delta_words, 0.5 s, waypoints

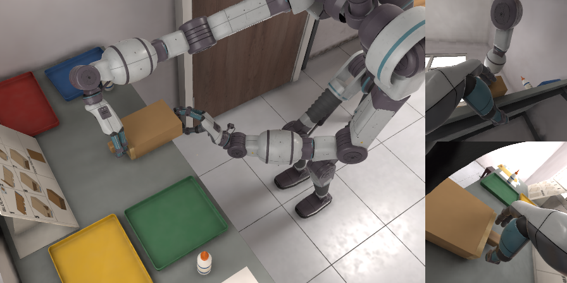R -311 1188 858, -6 100 -4, 58 1 -81, 87, tips 21 6 153, 30 112 155, 6 116 154. L -85 1272 1019, -98 14 12, 14 99 -1, 100, tips 21 2 154, 30 -118 155, 6 -118 155. Base. Camera 2030, 3 81 59, 100 -3 0

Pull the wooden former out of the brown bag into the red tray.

R down 18 tipaway 0 close 37t500518500i500480500m500479500 L left 1 tipaway 0t500500500i500500500m500499500 B500500500
